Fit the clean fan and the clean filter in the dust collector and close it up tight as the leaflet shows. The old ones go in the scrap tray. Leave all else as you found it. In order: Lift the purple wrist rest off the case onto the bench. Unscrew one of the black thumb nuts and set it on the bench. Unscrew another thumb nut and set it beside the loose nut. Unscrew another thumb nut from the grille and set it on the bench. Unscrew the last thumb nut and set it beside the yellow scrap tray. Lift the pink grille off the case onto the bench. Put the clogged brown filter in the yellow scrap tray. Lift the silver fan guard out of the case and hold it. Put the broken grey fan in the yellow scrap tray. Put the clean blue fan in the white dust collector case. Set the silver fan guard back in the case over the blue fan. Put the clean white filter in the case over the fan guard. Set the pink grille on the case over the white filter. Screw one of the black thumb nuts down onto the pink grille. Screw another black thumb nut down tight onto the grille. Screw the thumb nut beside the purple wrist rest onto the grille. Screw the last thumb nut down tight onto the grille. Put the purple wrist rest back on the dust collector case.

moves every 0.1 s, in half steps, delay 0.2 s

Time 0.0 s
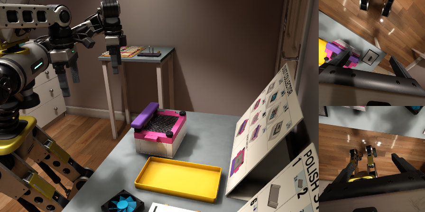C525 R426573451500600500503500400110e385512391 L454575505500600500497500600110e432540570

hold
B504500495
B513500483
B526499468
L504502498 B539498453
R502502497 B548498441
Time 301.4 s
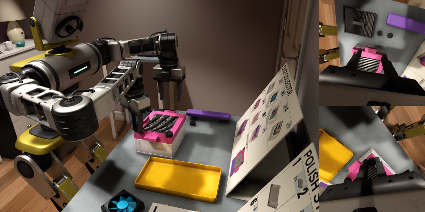C525 R474614452500600501437499577022e449565384 L504604489500600500593500464058e503564560

R500500500500434500500
R500500500500422500500
R500500500501420498500
R500500500501422498500
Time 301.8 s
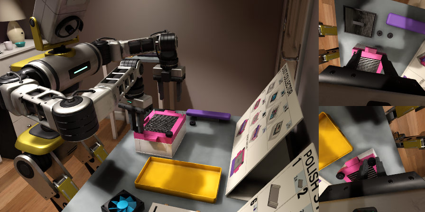C525 R474614452499600501414499551022e449565384 L504604489500600500593500464058e503564560

R500500500500422500500
R500500500500420500500
R500500500500420500500
R500500500500420500500
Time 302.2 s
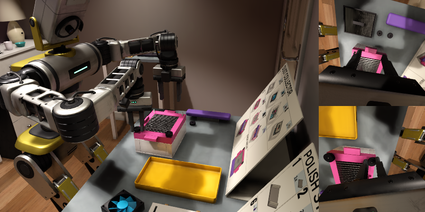C525 R474614452499600501400500494022e449566384 L504604489500600500593500464058e503564560

R500500500500422500500
R500500500500422500500
R500500500500420500500
R502500501500420500500
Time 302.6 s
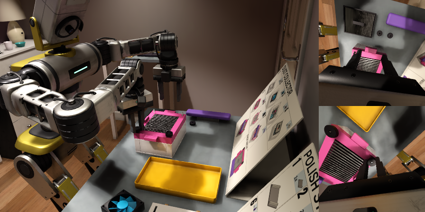C525 R474614452499600500421500439022e449567385 L504604489500600500593500464058e503564560

R501500503500420500500
R500500500501422498500
R500500500501422498500
R500500500500420500500
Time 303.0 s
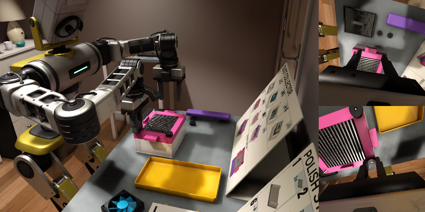C525 R474614452499600500469500405022e450567385 L504604489500600500593500464058e503564560

R499500502500420500500
R499500502500420500500
R500500500500420500500
R500500500500432500500
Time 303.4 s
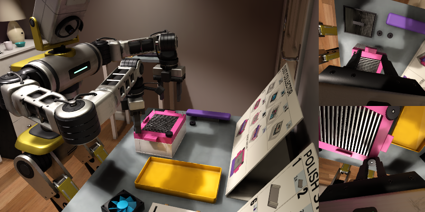C525 R474614452500600500528500404022e450568385 L504604489500600500593500464058e503564560

R500500500500462500500
R500500500500488500500
R500500500500498500500
hold
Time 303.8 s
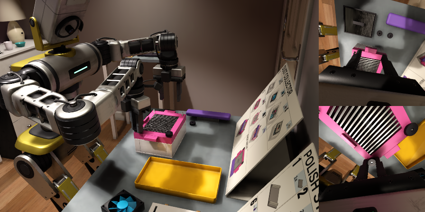C525 R474614452500600500563500422022e450568385 L504604489500600500593500464058e503564560

hold
hold
R500498500
hold
R500500500
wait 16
R500500500500500500514
hold
hold
hold
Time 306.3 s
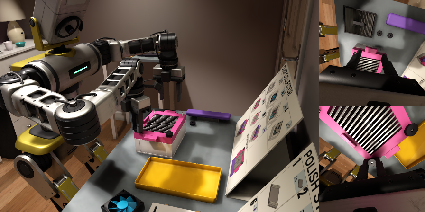C525 R474614452500600500563500422034e450568385 L504604489500600500593500464058e503564560

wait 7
R500500500500506500500
R500500500500528500500
R500500500500550500500
R500500500500560500500
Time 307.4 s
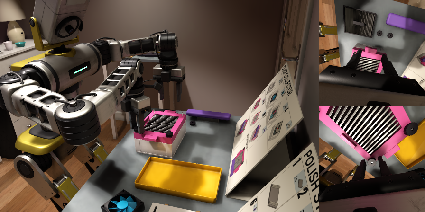C525 R474614452500600500560500420036e450568385 L504604489500600500593500464058e503564560

R500500500500562500500
R500500500500562500500
R500500500500562500500
R500500500500560500500
